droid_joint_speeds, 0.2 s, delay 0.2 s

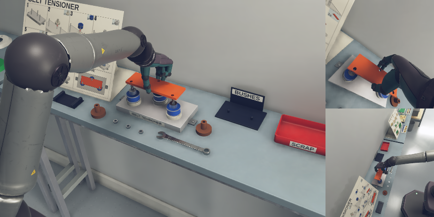R joints 25 28 32 90 -27 31 17, 641 4 987, 0 0 -100, 100 2 0, 52, tips 17 12 124, 24 79 125, 7 79 125, -10 43 56, -22 42 51. Torso joints 606. Base. Camera -100 -523 1641, 64 43 -64, 52 -85 -6

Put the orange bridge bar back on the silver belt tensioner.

[-0.01, 0.03, 0.00, 0.00, -0.02, -0.02, -0.03, 0.61, 0.000, 0.000, 0.000, 0.000, 0.000, 0.000, 0.000, 0.000, 0.000, 0.000, 0.000, 0.000, 0.000, 0.000, 0.000, 0.000, 0.000, 0.000, 0.00]
